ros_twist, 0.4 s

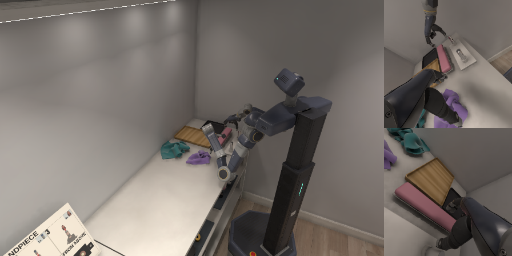R 545 -69 126, 8 -14 -99, 88 47 0, 78, tips 15 0 124, 24 93 125, 6 93 125, -10 40 66, -22 39 60. L 406 224 124, 0 0 -100, -57 82 0, 96, tips 15 12 123, 21 -106 124, 4 -106 125, -13 -107 122, -28 -104 102. Base. Camera -753 1221 1179, 71 -49 -51, -56 -83 2

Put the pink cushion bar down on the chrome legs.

right_twist: {linear: {x: 0.070, y: 0.086, z: -0.067}, angular: {x: 0.26, y: 0.16, z: 0.07}}
right_gripper: {position: 0.078}
right_thumb: {thumb_x: 0.000, thumb_y: 0.000, thumb_z: 0.000}
right_index: {index_x: 0.000, index_y: 0.000, index_z: 0.000}
right_middle: {middle_x: 0.000, middle_y: 0.000, middle_z: 0.000}
right_ring: {ring_x: 0.000, ring_y: 0.000, ring_z: 0.000}
right_little: {little_x: 0.000, little_y: 0.000, little_z: 0.000}
left_twist: {linear: {x: 0.000, y: 0.001, z: 0.000}, angular: {x: 0.00, y: 0.00, z: 0.00}}
left_gripper: {position: 0.096}
left_thumb: {thumb_x: 0.000, thumb_y: 0.000, thumb_z: 0.000}
left_index: {index_x: 0.000, index_y: 0.000, index_z: 0.000}
left_middle: {middle_x: 0.000, middle_y: 0.000, middle_z: 0.000}
left_ring: {ring_x: 0.000, ring_y: 0.000, ring_z: 0.000}
left_little: {little_x: 0.000, little_y: 0.000, little_z: 0.000}
cmd_vel: {linear: {x: 0.000, y: 0.000}, angular: {z: 0.000}}
